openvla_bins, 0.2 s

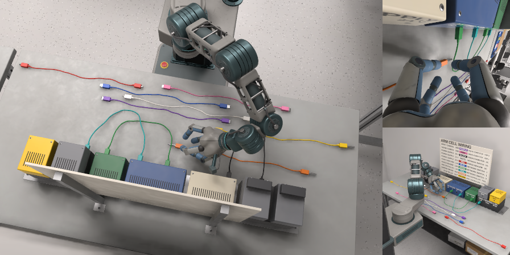R -6 61 1241, -71 9 70, -33 -92 -22, 39, tips 0 -29 157, 29 0 157, 0 29 157, -30 0 157. Base. Camera 1248, 1 -34 -94

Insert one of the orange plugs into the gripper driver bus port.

119 128 133 128 128 128 62 128 128 128 128 128 128 128 128 128 128 128 128 128 128 128
